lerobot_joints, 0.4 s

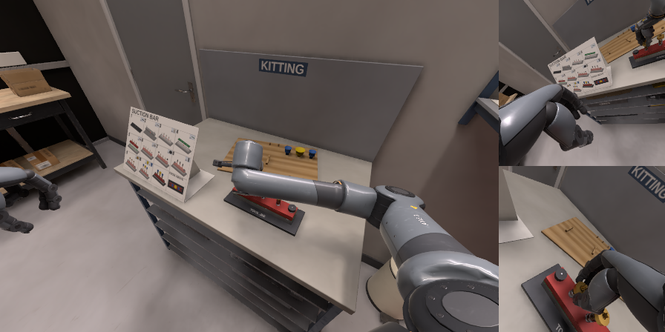R joints 47 51 -53 115 32 -97 90, 592 -164 952, 0 1 -100, 88 -48 -1, 18, tips 15 29 123, 25 63 125, 6 63 125, -14 43 56. L joints 75 126 -60 142 105 -51 25, 450 301 1129, 0 0 -100, -96 29 0, 32, tips 17 -22 124, 26 -71 124, 6 -71 124, -13 -40 67. Torso joints 646. Base. Head -17 38. Camera 132 -25 1412, 75 -23 -62, -29 -96 0
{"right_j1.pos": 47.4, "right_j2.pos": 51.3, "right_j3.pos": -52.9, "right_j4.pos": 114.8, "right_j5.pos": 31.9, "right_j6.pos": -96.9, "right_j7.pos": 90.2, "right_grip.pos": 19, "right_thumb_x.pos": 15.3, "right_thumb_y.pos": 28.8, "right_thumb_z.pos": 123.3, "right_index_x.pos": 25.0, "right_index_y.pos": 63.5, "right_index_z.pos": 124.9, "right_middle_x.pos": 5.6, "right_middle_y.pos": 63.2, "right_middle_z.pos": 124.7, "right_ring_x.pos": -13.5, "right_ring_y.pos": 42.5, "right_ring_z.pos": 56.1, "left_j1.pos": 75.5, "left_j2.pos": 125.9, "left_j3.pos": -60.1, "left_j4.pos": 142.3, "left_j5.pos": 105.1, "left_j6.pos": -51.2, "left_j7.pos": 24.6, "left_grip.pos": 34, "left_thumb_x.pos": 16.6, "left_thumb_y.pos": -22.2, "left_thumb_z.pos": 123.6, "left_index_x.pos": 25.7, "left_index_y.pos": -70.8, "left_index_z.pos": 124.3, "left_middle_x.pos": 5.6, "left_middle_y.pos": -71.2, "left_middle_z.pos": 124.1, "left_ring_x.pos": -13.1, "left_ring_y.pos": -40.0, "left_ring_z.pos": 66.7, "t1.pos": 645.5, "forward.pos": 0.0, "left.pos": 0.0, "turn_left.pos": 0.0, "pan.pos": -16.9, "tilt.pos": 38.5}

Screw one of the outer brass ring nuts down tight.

{"right_j1.pos": 49.7, "right_j2.pos": 44.6, "right_j3.pos": -53.2, "right_j4.pos": 109.4, "right_j5.pos": 30.3, "right_j6.pos": -109.4, "right_j7.pos": 103.1, "right_grip.pos": 3, "right_thumb_x.pos": 21.3, "right_thumb_y.pos": 52.8, "right_thumb_z.pos": 115.3, "right_index_x.pos": 24.0, "right_index_y.pos": 51.1, "right_index_z.pos": 120.8, "right_middle_x.pos": 5.6, "right_middle_y.pos": 53.4, "right_middle_z.pos": 120.5, "right_ring_x.pos": -13.4, "right_ring_y.pos": 42.3, "right_ring_z.pos": 56.3, "left_j1.pos": 75.4, "left_j2.pos": 125.9, "left_j3.pos": -60.1, "left_j4.pos": 142.3, "left_j5.pos": 105.0, "left_j6.pos": -51.1, "left_j7.pos": 24.7, "left_grip.pos": 33, "left_thumb_x.pos": 16.8, "left_thumb_y.pos": -22.0, "left_thumb_z.pos": 123.6, "left_index_x.pos": 26.0, "left_index_y.pos": -70.7, "left_index_z.pos": 124.3, "left_middle_x.pos": 5.6, "left_middle_y.pos": -71.0, "left_middle_z.pos": 124.1, "left_ring_x.pos": -13.2, "left_ring_y.pos": -40.1, "left_ring_z.pos": 65.9, "t1.pos": 646.0, "forward.pos": 0.0, "left.pos": 0.0, "turn_left.pos": 0.0, "pan.pos": -16.9, "tilt.pos": 38.5}
